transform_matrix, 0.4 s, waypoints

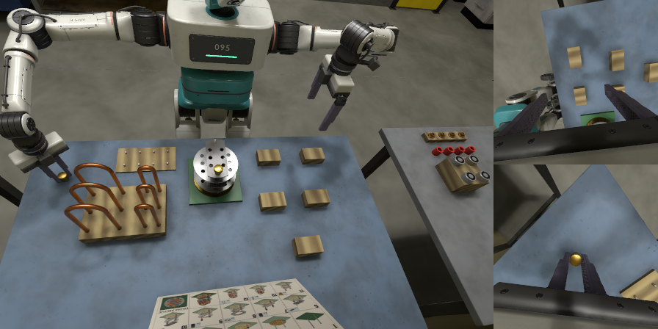R 411 -528 30, 0 0 -100, -66 75 1, 25. L 330 308 281, 0 0 -100, 100 4 0, 128. Base. Camera 898 -77 872, -52 18 -84, 11 98 15
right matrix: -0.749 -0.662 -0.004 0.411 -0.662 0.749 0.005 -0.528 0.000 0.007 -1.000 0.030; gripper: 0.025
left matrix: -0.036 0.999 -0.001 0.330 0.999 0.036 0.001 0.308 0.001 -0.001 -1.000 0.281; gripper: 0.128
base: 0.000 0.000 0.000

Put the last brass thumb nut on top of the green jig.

right matrix: -0.495 -0.869 -0.005 0.409 -0.869 0.495 0.004 -0.502 -0.001 0.006 -1.000 0.078; gripper: 0.015
left matrix: -0.036 0.999 -0.001 0.330 0.999 0.036 0.000 0.308 0.000 -0.001 -1.000 0.281
